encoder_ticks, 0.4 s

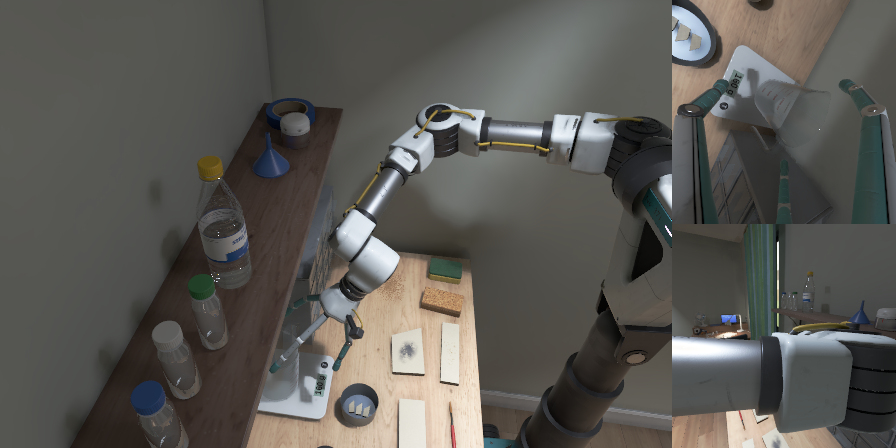R joints 83 24 -100 86 -125 56 -103, 671 26 166, 53 16 -83, 85 -8 53, 175, tips 0 -97 199, 84 48 200, -83 49 199. Torso joints 544. Base. Camera 538 643 1089, 6 -75 -66, -100 -8 0
2997,2322,906,3023,631,2680,876,175,0,-97,199,84,48,200,-83,49,199,544,0,0,2048

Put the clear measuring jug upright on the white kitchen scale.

3024,2397,902,3223,589,2760,984,175,0,-97,199,84,48,200,-83,48,199,544,0,0,2048
